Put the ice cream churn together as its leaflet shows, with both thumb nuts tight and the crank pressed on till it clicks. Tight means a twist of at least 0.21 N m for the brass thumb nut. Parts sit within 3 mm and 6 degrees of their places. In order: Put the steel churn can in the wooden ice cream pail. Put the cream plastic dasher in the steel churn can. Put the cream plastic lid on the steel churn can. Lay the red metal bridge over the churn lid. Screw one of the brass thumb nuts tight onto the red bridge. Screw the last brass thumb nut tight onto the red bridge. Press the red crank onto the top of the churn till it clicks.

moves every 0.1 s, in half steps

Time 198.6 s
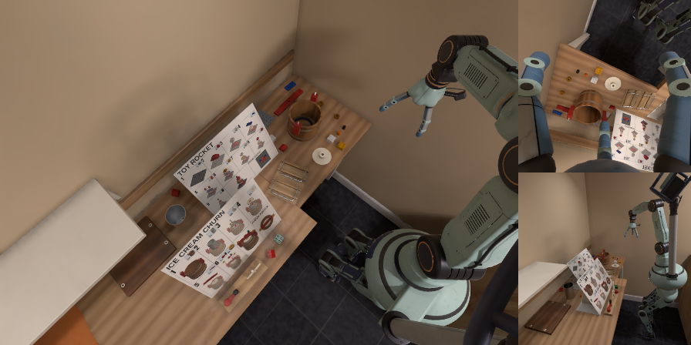C568 R617681372500600500429500430142t500418647i571541647m429541647e613597288

hold
B503501504
B510505516
B520509532
B530514546
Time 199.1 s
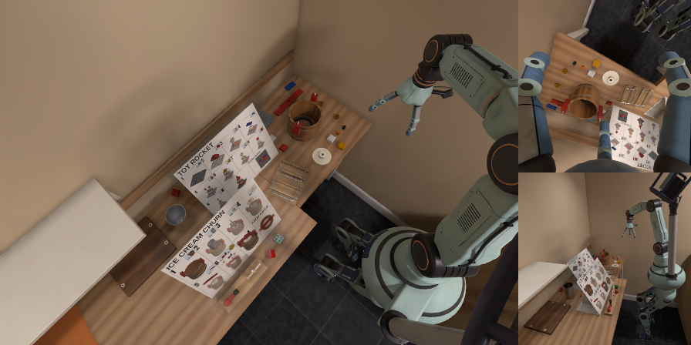C568 R604681374499600500434500425142t500418647i571541647m429541647e608597289

B538518557
B542520565
B545522571
B544522570
B542521567
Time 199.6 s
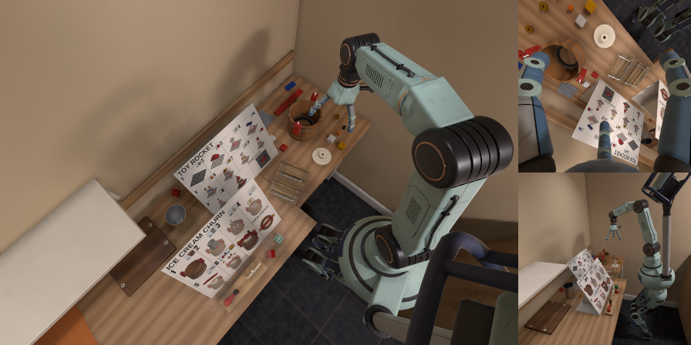C568 R551681375500600500454500411142t500418647i571541647m429541647e577597293

B538519560
B531515549
B522510535
B512506520
hold
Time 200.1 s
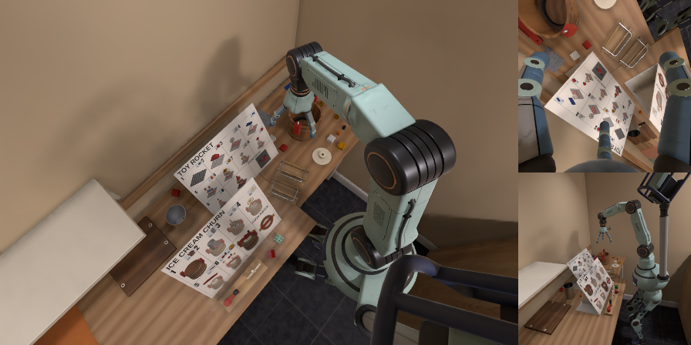C568 R522681368500600500467500406142t500418647i571541647m429541647e557597291

hold
hold
hold
hold
hold
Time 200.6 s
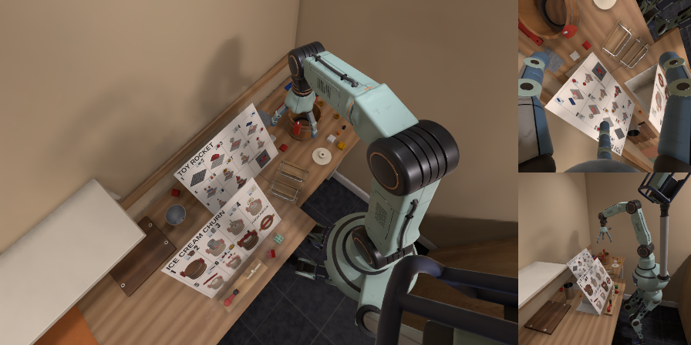C568 R523681368500600500467500406142t500418647i571541647m429541647e557597291

hold
E499499
E484493
E455480
E421465
E396453
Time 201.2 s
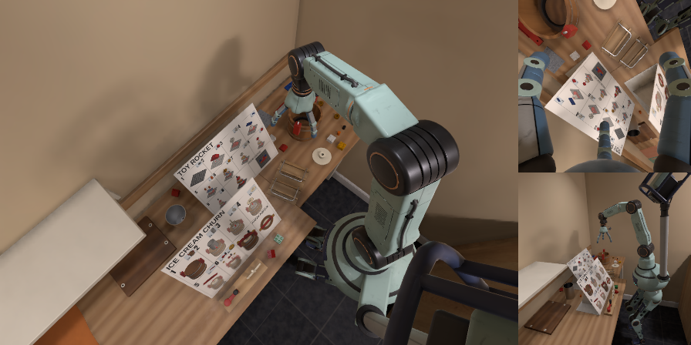C568 R523681368500600500467500406142t500418647i571541647m429541647e557597291

E389450
E401455
E432469
hold
hold
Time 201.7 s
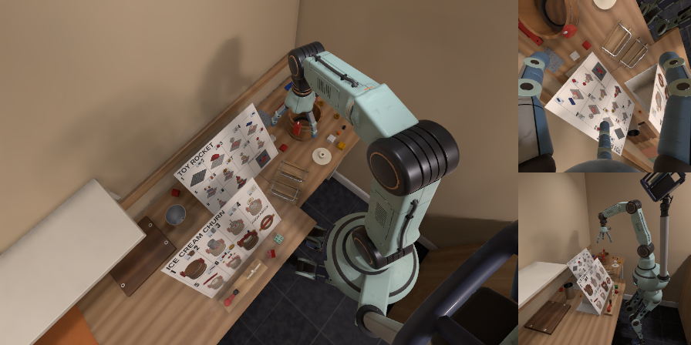C568 R523681368500600500467500406142t500418647i571541647m429541647e557597291

hold
hold
hold
hold
R478502490t500502500i498499500m502499500
R453506480501500503500t500512500i490494500m510494500
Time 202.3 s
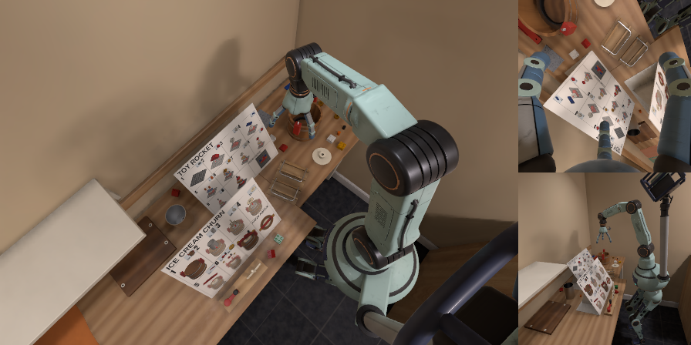C568 R520681367500600500467500406142t500420647i569540647m431540647e557597291

R428510467501500506500i490494500m510494500
R412512458502500508500t500510499i491495499m509495499
R399516452503498509500t500507499i497499499m503499499
R392518452503498509500i496498500m504498500
R388520451502500508500t500497501i495497501m505497501
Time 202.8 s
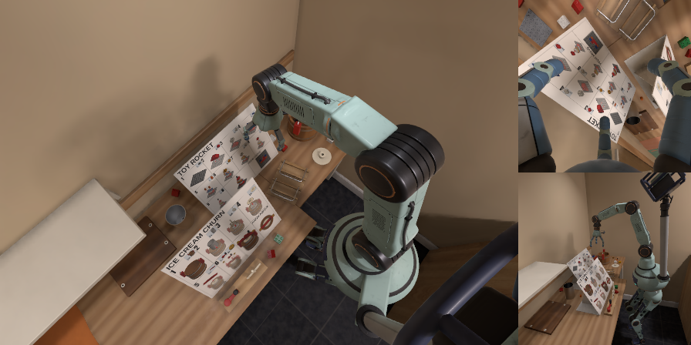C568 R494685355493600502468500405116t500435646i558533647m442533647e552598289

R389520450502500508500t500498500i498499500m502499500
R391518446500498510500t500501501i496498501m504498501
R391518444500498510500t500509501i489494501m511494501
R393520440502498508500t500503500i498498500m502498500
R398524437500498507500t500500499i504502499m496502499
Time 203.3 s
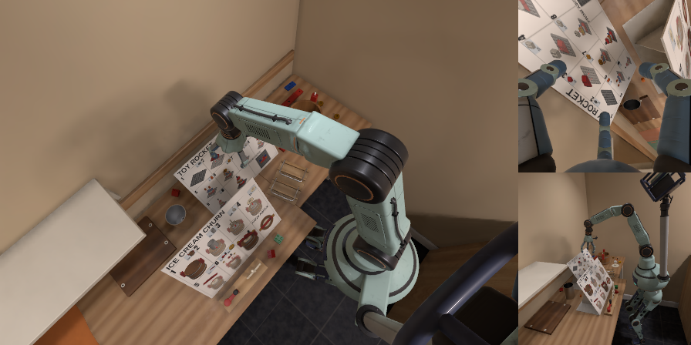C568 R464691340487599503469499405103t500437647i550529648m450529648e541602290

R403530433498498506500
R407534431498498506500
R412536427497496505500
R413540418
R418544419498496503500
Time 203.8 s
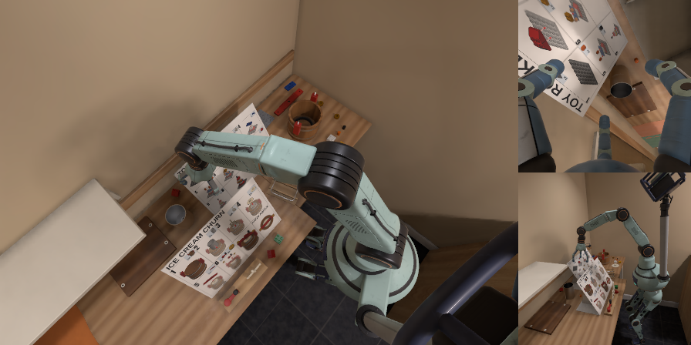C568 R440701319484599501471497404113t500435646i556532647m444532647e527609288

R418544421497496505500
R417544423495496504500
R418542429496496502500
R417550437498494499500
R416562449498494496500
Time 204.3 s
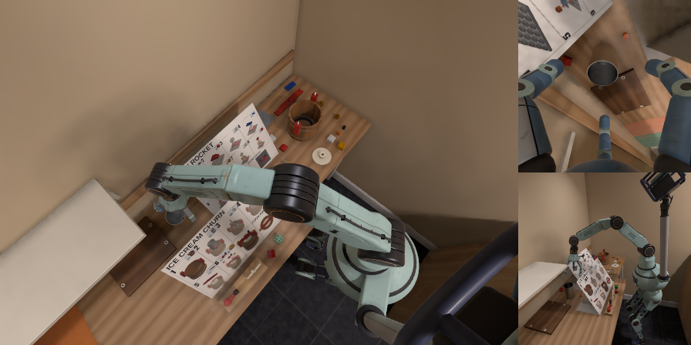C568 R417713300485599498476494403113t500435646i556532647m444532647e510622284

R425574475498496492500
R438580498501496488500
R460568511501496488500
R478550514501498491500
R492524512
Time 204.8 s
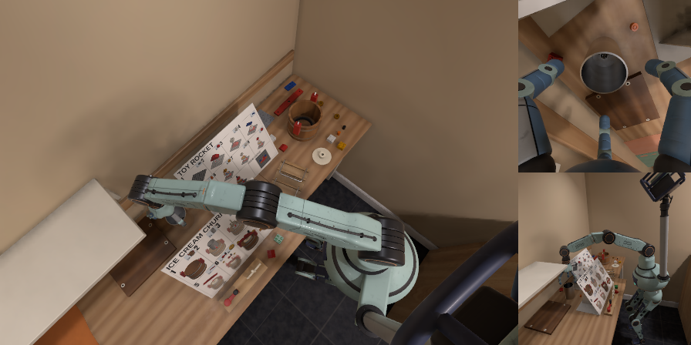C568 R406730300495600498478497403113t500435646i556532647m444532647e493648285

hold
hold
hold
R496520499
R492538497
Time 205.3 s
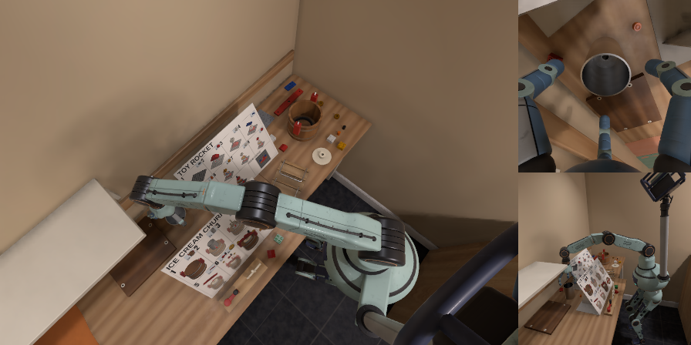C568 R405734300494600498478497403113t500435646i556532647m444532647e492650285

R492548497
R494544498
R497538501
R498526499
R498516499
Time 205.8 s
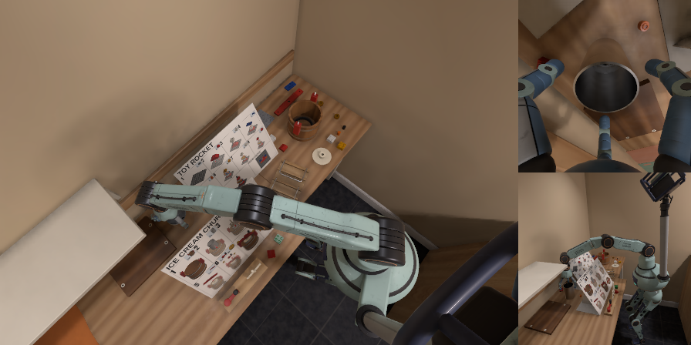C568 R404743300495600498478497403113t500435646i556532647m444532647e490656285

hold
R500500500
Rt500507500i496498500m504498500
hold
Ri496497500m504498500
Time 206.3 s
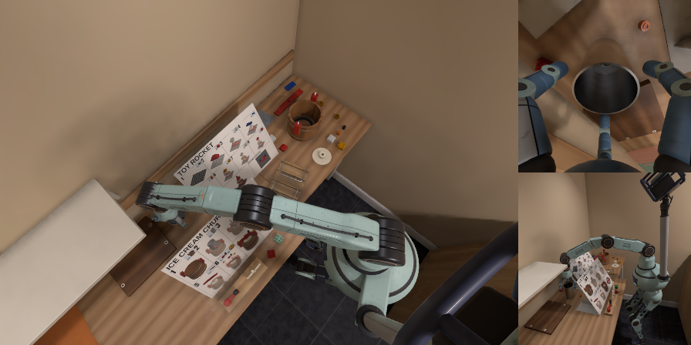C568 R404744300494600498478497403104t500441646i553531647m447531647e490657285

Rt500501500i496497500m504497500
Ri496497500m504497500
Rt500501500i495498500m504497500
Rt500503500i495498500m505498500
Ri495498500m505498500
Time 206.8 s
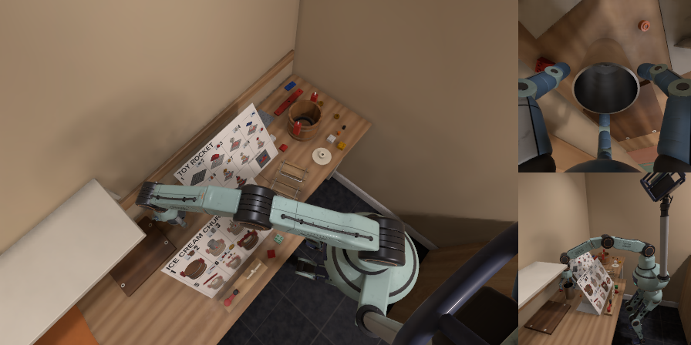C568 R404743300494600498478497403093t500444646i547527647m453527646e490657285

Rt500503500i496497500m505498500
Rt500503500i496497500m504497500
Rt500503500i496497500m504497500
Rt500504500i499500500m504497500
Rt500505500i501501500m504498500
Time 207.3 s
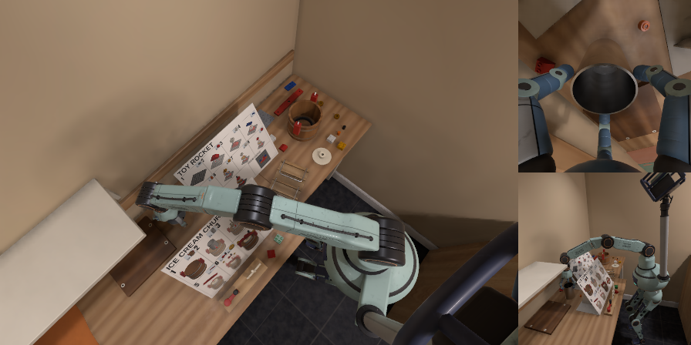C568 R404743300494600498478497403083t500449646i543525647m459524647e490657285

Rt500505500m504498500
Rt500505500m500501500
Rt500503500i495497500m504497500
Rt500508499i488493499m511493498
Rt500513498i481489497m518488496
Rt500514498m519489496
hold
Rm518490496
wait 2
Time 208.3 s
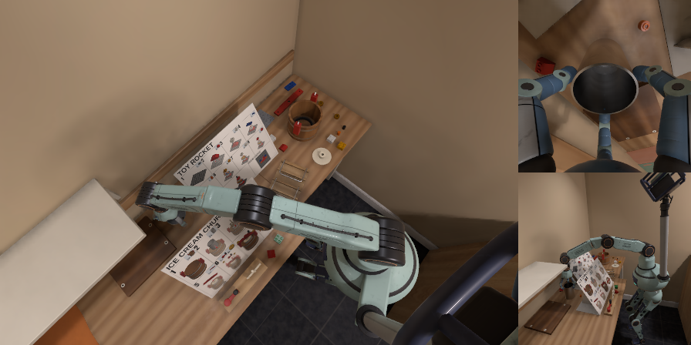C568 R404744300494600498478497403078t500452646i542524647m461523646e490657285

R500482500
R501464498
R500448500
R502442501
R500446500
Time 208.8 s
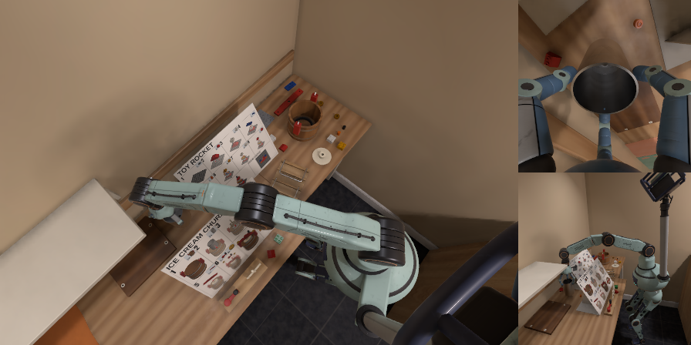C568 R404732300494600498478497403078t500452646i542524647m461523646e491652285

R500460500
R500478500
hold
hold
hold
R514480505i482492497m517489496
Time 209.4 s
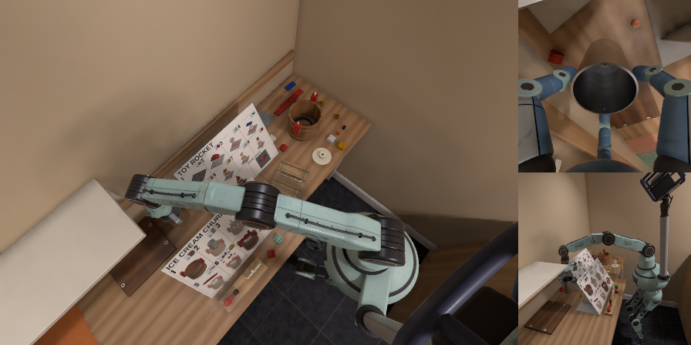C568 R404728300494600498478497403078t500452646i542524647m461523646e492651285

R528458509496502502500
R542430512495506504500
R556410514494508505500
R565396516494508505500
R568392521494508505500
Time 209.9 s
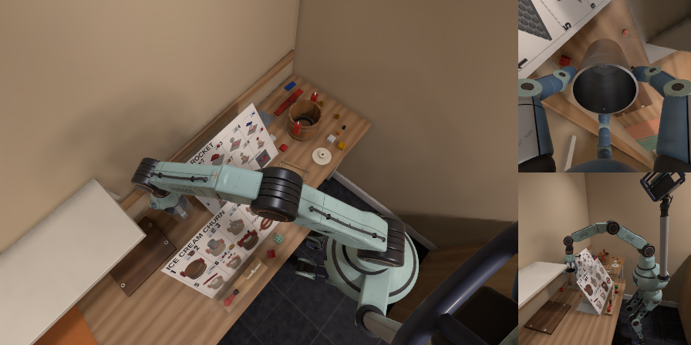C568 R416709303490599494473492404078t500452646i541524647m460522646e505628286

R570400532493510503500
R574410544494510501500
R577428561496510499500
R580444575497510498500
R579458586499510494500
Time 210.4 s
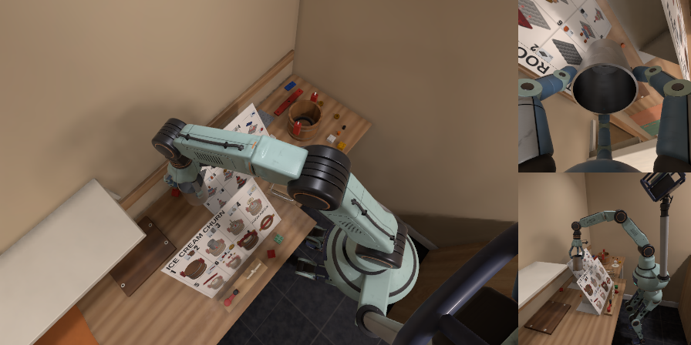C568 R436688317487599491464487407078t500452646i541524647m460522646e524611289

R578470591500510493500
R576476594500510493500
R576478594502510494500
R576480594502510494500
R576482594502510494500i483490497m518490496
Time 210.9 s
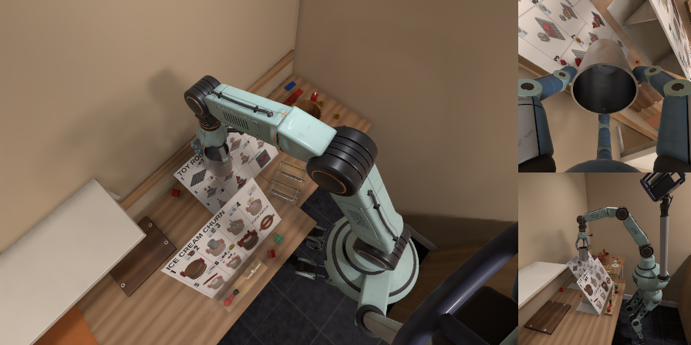C568 R457681341491599492455489411078t500452646i541524647m460522646e533608295

R576482597502510494500
R576482597502510494500
R578484595502510494500
R575484591503510495500
R577482592503510495500
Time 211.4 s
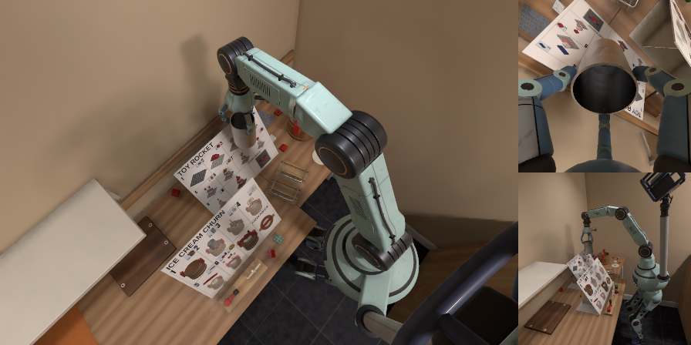C568 R478676368494600494447492416078t500452646i541524647m460522646e538609305

R574482593501510496500
R578484595501510496500
R582488593503510495500
R588500588503512495500
R594516582504514498500
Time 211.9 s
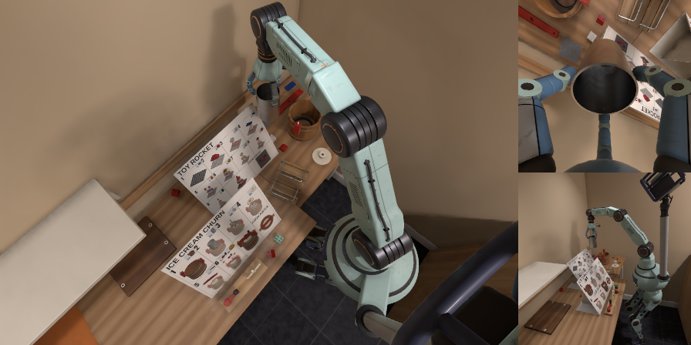C568 R501673393498600496438495421078t500452646i541524647m460522646e543615319

R592538571504516498500
R588554559504516498500
R588568549504516501500
R588574542505516503500
R588576539506516502500
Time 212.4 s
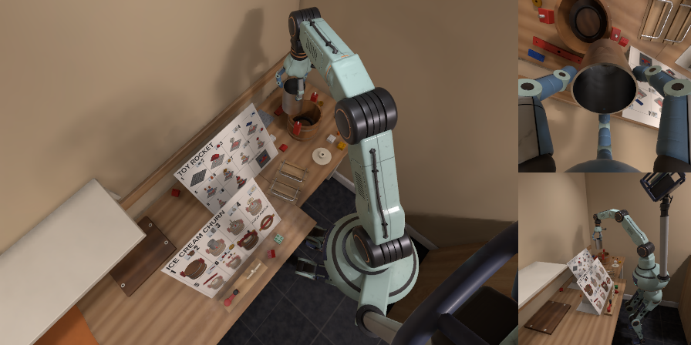C568 R525689409496600499427497431078t500452646i541524647m460522646e552617326

R583574538504516501500
R564568530503512502500
R546560522502508501500
R522548510503506499500
R508538503
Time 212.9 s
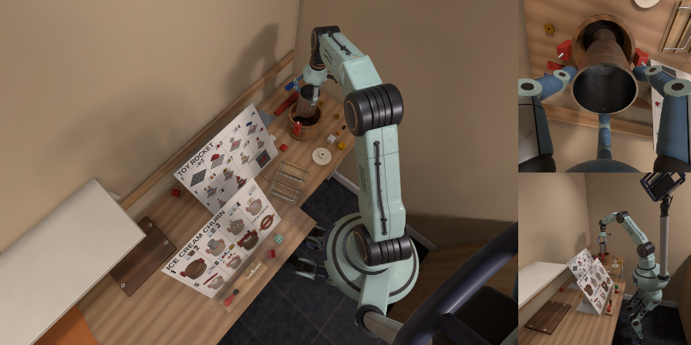C568 R541707416495600502421497439078t500452646i541524647m460522646e557620332

R500520500
hold
hold
Rt499513498i483492497m518489496
R498500499
R500510500
